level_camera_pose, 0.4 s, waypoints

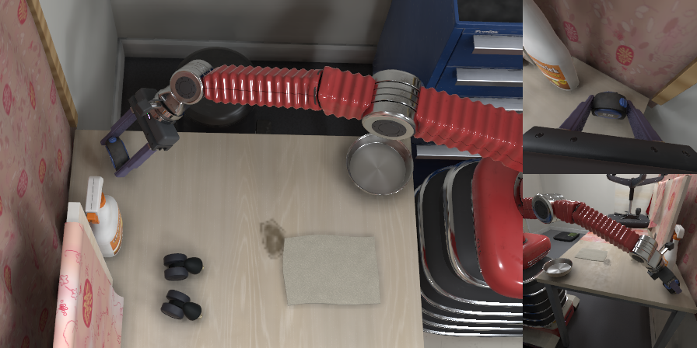R -238 1754 749, -63 71 -31, -43 0 90, 72. Camera 1800, 4 93 38, 100 -5 0
R441939437437571469457500590072

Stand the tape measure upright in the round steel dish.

R448923438440571462447500585062
